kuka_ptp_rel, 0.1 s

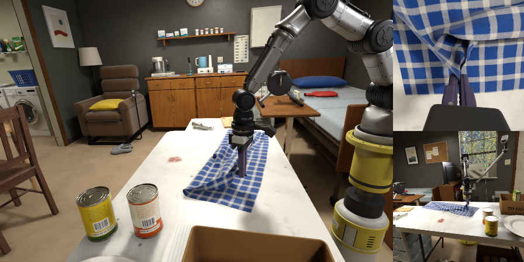R joints -13 32 21 93 0 33 38, 435 96 56, 0 0 -100, -43 -90 0, 3. Camera 476 694 419, 16 -93 -34, -99 -14 -6

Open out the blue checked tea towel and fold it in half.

PTP_REL {A1 -0.26, A2 -0.43, A3 -0.45, A4 -0.13, A5 0.02, A6 1.01, A7 1.49}
GRIP(0.0)
